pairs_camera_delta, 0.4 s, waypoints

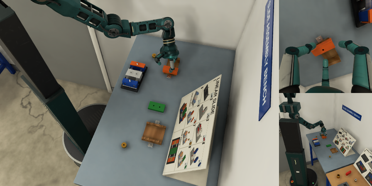R 161 -156 1346, 6 54 84, -22 -81 54, 68, tips 0 -39 153, 43 25 152, -33 19 153. Base. Camera 1128, -6 -54 -84

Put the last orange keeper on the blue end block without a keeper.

position x=+2 y=+14 z=+22 rotation rx=+0.0 ry=+0.1 rz=+0.0 grip=-1 thumb thumb_x=+0 thumb_y=+0 thumb_z=+0 index index_x=+1 index_y=+0 index_z=+0 middle middle_x=+0 middle_y=+0 middle_z=+0 | base forward=+0 left=+0 turn_left=+0.0
